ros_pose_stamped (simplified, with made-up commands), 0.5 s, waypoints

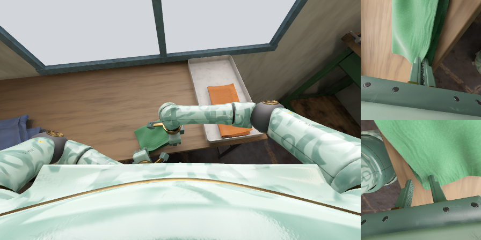R 301 29 800, -10 -1 -100, 98 18 -10, 34. L 245 156 804, 65 22 -73, -67 -29 -69, 4. Base. Head 0 64. Camera 110 0 1405, 44 0 -90, 0 -100 0
right_pose: {position: {x: 0.3012, y: 0.0294, z: 0.7996}, orientation: {x: -0.638, y: -0.769, z: 0.034, w: 0.034}}
right_gripper: {position: 0.0339}
left_pose: {position: {x: 0.2452, y: 0.1565, z: 0.8040}, orientation: {x: -0.771, y: 0.518, z: -0.225, w: 0.295}}
left_gripper: {position: 0.0036}
base: {forward: 0.0000, left: 0.0000, turn_left: 0.000}
head: {pan: -0.001, tilt: 1.118}

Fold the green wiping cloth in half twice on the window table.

right_pose: {position: {x: 0.3016, y: 0.0289, z: 0.7986}, orientation: {x: -0.639, y: -0.768, z: 0.038, w: 0.033}}
right_gripper: {position: 0.0341}
left_pose: {position: {x: 0.2448, y: 0.1551, z: 0.8055}, orientation: {x: -0.778, y: 0.523, z: -0.213, w: 0.277}}
left_gripper: {position: 0.0113}
base: {forward: -0.0002, left: 0.0000, turn_left: 0.000}
